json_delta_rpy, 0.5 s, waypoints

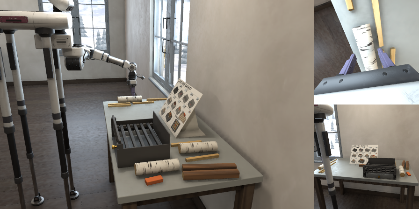R 663 300 838, 0 0 -100, -3 -100 0, 64. Base. Camera 348 -1700 1424, 24 92 -32, 97 -25 2

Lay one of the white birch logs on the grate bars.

{"arm": {"position": {"x": -23.8, "y": 1.0, "z": -42.0}}, "base": {"forward": 0.1, "left": 0.0, "turn_left": 0.0}}
